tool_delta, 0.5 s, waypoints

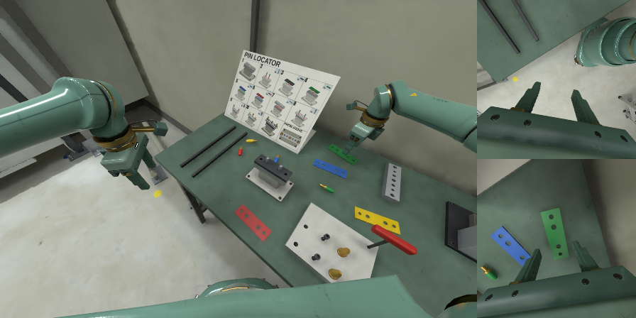R 437 448 429, 1 100 -1, 80 0 60, 61. L -246 357 242, 2 100 -1, 11 -1 -99, 61. Base. Camera 500, 0 77 64, 100 0 0

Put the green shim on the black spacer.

R510501542 L500500500500500500500 B500500500
